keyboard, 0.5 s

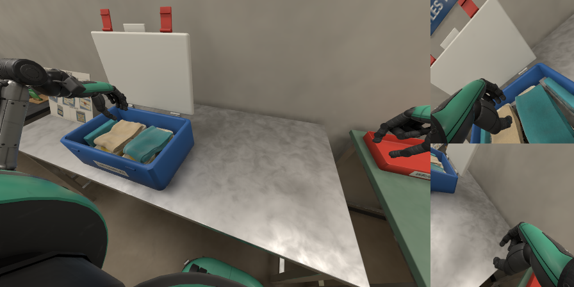R 404 253 241, -13 98 15, -26 -17 95, 14, tips 15 26 125, 15 68 126, 7 43 74, -10 40 66, -22 39 60. L -348 264 439, 2 98 18, -34 18 -92, 36, tips 15 -21 125, 21 -72 125, 4 -72 125, -13 -72 122, -27 -75 109. Base. Head 20 40. Camera 1344, -2 70 71, 100 3 0

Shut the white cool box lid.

L> a13 r39 w42 i2 j1
